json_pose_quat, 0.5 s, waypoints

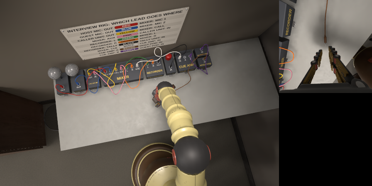R 539 140 89, -5 6 -100, -72 -70 0, 24. Base. Camera 327 219 1294, 21 3 -98, 11 -99 -1
{"arm": {"position": [0.539, 0.140, 0.089], "rotation": [0.015, -0.920, 0.389, 0.036], "gripper": 0.024}, "base": [0.000, 0.000, 0.000]}

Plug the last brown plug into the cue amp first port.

{"arm": {"position": [0.567, 0.109, 0.033], "rotation": [0.014, -0.922, 0.385, 0.037]}}
